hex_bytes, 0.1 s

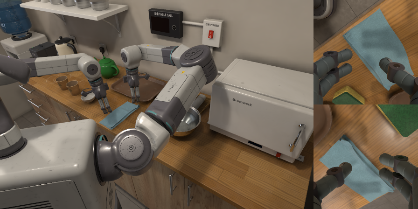R -166 619 844, -8 100 -2, 27 0 -96, 38, tips 0 -28 145, 12 27 146, -12 27 146. L -295 617 775, 8 100 5, -28 -2 96, 38, tips 0 28 145, 12 -27 146, -12 -27 147. Camera 727, -5 62 78, 100 8 0

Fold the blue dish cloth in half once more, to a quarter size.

7B082E7CB81E7F7948B1F8008008008008008008008008008168657BE7EF7D394FB2A800800800800800800800800800
